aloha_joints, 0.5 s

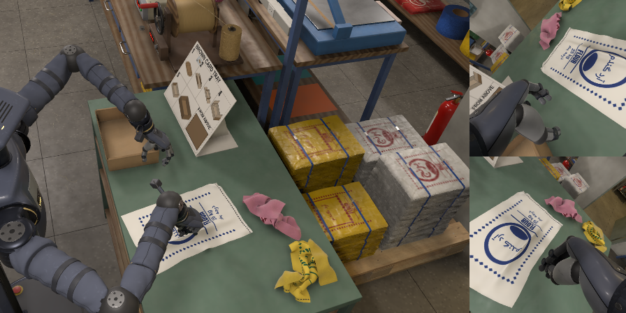R joints 93 55 -87 110 79 -74 43, 521 -200 997, -21 0 -98, 94 25 -21, 0, tips 15 55 118, 24 46 123, 5 40 118, -11 43 56, -22 41 51. L joints 110 42 -109 109 84 -63 57, 520 125 995, -22 0 -98, -95 24 21, 54, tips 15 -12 124, 24 -82 125, 6 -82 125, -10 -40 66, -21 -39 59. Torso joints 668. Base. Camera 226 -1037 2270, 33 62 -72, 93 -36 11
[1.924, 0.731, -1.896, 1.906, 1.459, -1.108, 0.999, 0.57, 0.015, -0.012, 0.124, 0.024, -0.082, 0.125, 0.006, -0.082, 0.125, -0.010, -0.040, 0.066, -0.021, -0.039, 0.059, 1.624, 0.959, -1.514, 1.917, 1.383, -1.292, 0.748, 0.00, 0.015, 0.055, 0.118, 0.024, 0.046, 0.123, 0.005, 0.040, 0.118, -0.011, 0.043, 0.056, -0.022, 0.041, 0.051, 0.668, 0.000, 0.000, 0.000]

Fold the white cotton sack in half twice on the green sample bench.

[1.765, 0.454, -1.977, 1.839, 1.032, -1.157, 1.623, 0.58, 0.015, -0.012, 0.124, 0.024, -0.082, 0.125, 0.006, -0.082, 0.125, -0.010, -0.040, 0.066, -0.021, -0.039, 0.059, 1.450, 0.869, -1.574, 1.813, 1.041, -1.063, 0.879, 0.57, 0.015, 0.011, 0.125, 0.023, 0.082, 0.125, 0.007, 0.083, 0.126, -0.010, 0.041, 0.065, -0.021, 0.039, 0.059, 0.668, 0.000, 0.000, 0.000]
